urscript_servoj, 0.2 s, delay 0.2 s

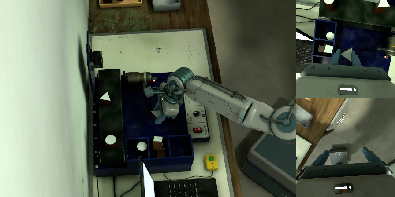R joints 48 0 68 0 -116 0, 724 -239 1111, 0 0 -100, 0 -100 0, 110. L joints -10 57 87 42 -65 50, 453 674 941, 23 26 -94, 74 -67 0, 33. Torso joints 943. Camera -93 1339 2386, 36 -41 -84, -75 -66 0
servoj([0.8373, 0.0011, 1.1823, 0.0010, -2.0186, 0.0002]) # right
rq_move(0) # right
servoj([-0.1670, 0.9978, 1.5143, 0.7294, -1.1349, 0.8771]) # left
rq_move(178) # left
set_torso([0.943])

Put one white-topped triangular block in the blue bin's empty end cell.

servoj([0.8380, 0.0009, 1.1801, 0.0002, -2.0169, 0.0000]) # right
servoj([-0.4696, 1.1600, 1.6437, 0.7950, -0.9350, 1.0568]) # left
rq_move(186) # left
